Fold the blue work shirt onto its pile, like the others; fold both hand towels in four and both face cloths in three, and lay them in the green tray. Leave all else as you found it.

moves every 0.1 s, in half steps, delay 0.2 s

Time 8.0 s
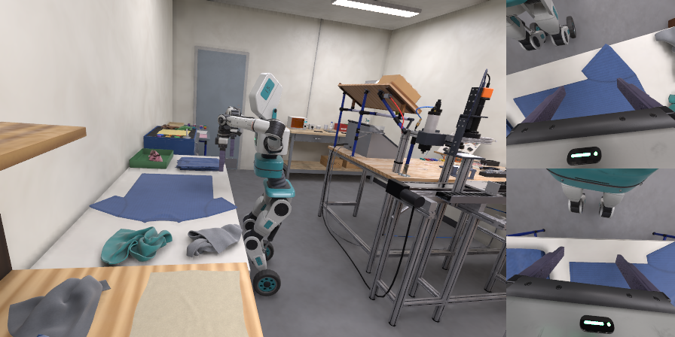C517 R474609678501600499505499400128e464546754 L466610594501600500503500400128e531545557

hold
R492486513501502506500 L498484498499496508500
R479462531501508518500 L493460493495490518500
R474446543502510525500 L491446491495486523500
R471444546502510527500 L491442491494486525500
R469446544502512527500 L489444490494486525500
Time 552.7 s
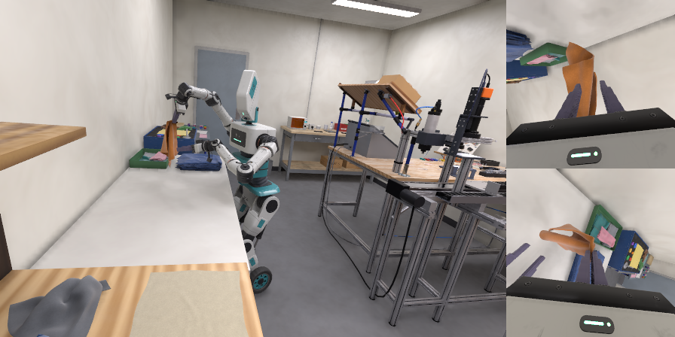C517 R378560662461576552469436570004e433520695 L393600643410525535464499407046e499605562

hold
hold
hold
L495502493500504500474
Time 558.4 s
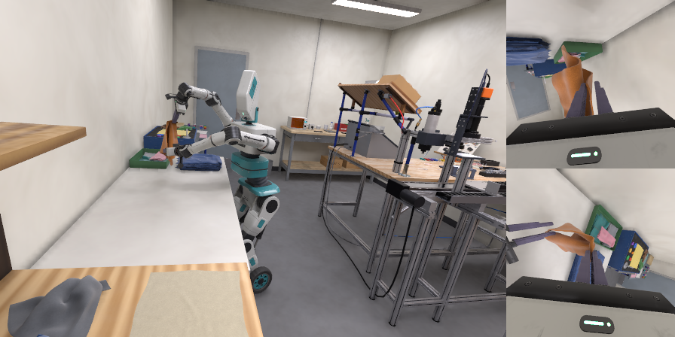C517 R378560662461576552469436570004e433521695 L370606648435522573425499434020e478559575

L498502502
L498500502
L500500502
hold
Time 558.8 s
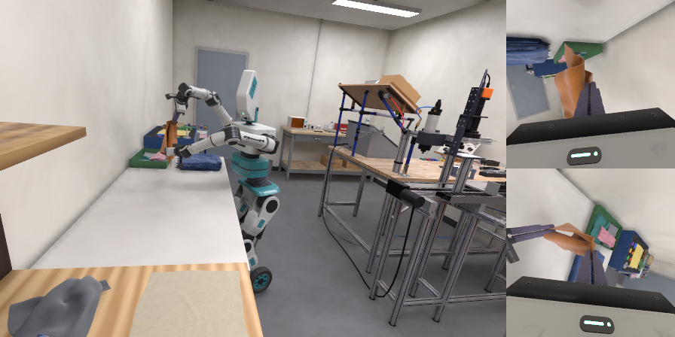C517 R378560662461576552469436570004e433521695 L369606648435522573425499434003e478559576

hold
hold
hold
hold
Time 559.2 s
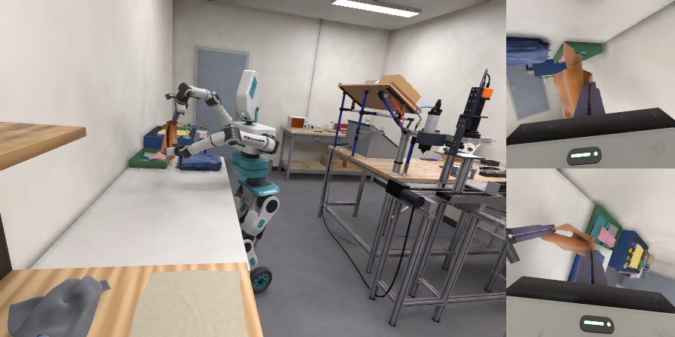C517 R378560662461576552469436570004e433521695 L369606648435522573425499434003e478559576

hold
hold
hold
hold
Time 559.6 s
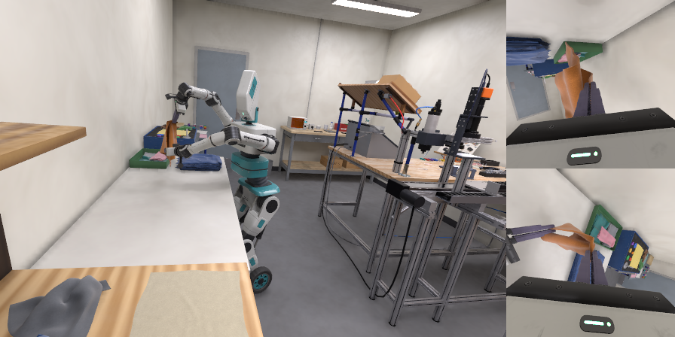C517 R378560662461576552469436570004e433521695 L369606648435522573425499434003e478559576

hold
hold
hold
hold
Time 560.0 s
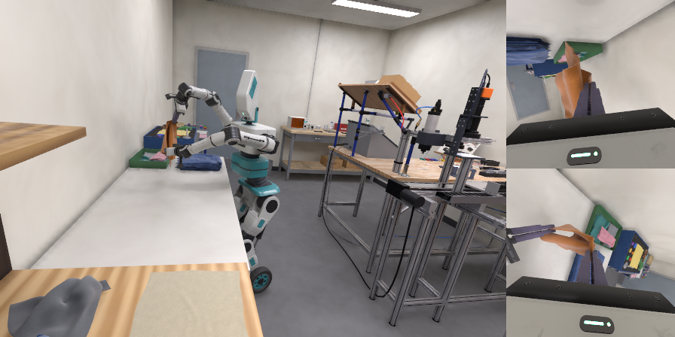C517 R378560662461576552469436570004e433521695 L369606648435522573425499434003e478559576

hold
hold
R502502500498494498500 L503498490492500499500
R506506499497486495500 L509494479486500498500
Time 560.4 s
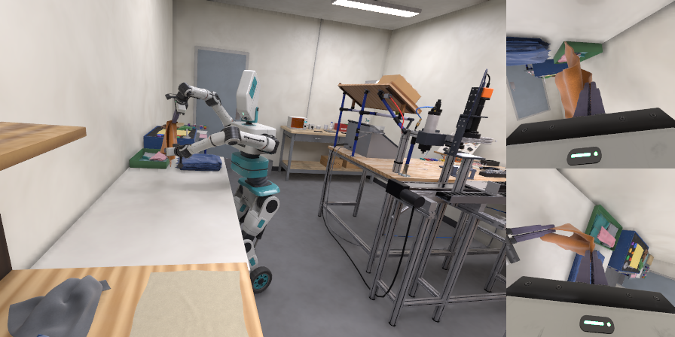C517 R378560662461576552469436570004e433521695 L369606648435522573425499434003e478559576

R510510499497480493500 L516492470480502497500
R510512499495478493500 L517492464476502497500e519446507
R508514497495476491500 L518490462474502496500e521446507
R508514497496476489500 L517490464474502496500e523448509
